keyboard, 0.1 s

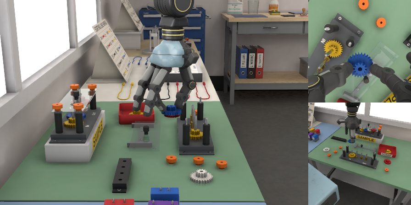R 45 328 1169, -2 100 -2, -85 -3 -52, 31, tips 0 -24 176, 30 95 176, 0 30 178, -30 94 176. Base. Camera 462, 0 27 96, 100 1 0

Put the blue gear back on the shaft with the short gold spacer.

> d9 w19 e7 x15
